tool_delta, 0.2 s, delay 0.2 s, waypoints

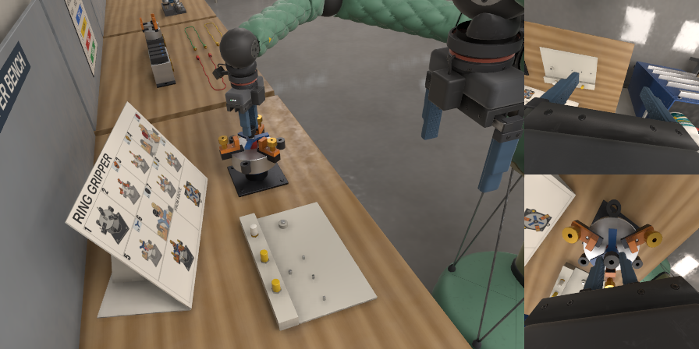R -84 528 891, 0 100 0, 46 0 89, 27. L 216 311 419, 0 100 0, 24 0 -97, 110. Camera 686, -6 61 79, 99 10 0

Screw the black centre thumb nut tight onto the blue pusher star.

R501499500500500604490 L500500500500500500500
